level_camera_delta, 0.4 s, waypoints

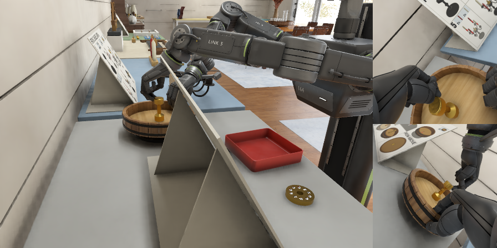R -18 315 845, -19 95 -25, -58 -31 -75, 6, tips 11 27 105, 17 45 106, 4 47 105, -10 49 102, -23 55 92. L -94 260 772, -1 100 0, 100 1 -9, 0, tips 27 -62 82, 17 -38 99, 5 -43 99, -8 -36 47, -18 -35 42. Base. Camera 366, 0 41 91, 100 -1 0

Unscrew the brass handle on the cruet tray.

R501498500500500501494t502518494i500494498m500496498r500497499l498495500 L504498501500500500500t493492498i497518490m498520489r500500500l500500500
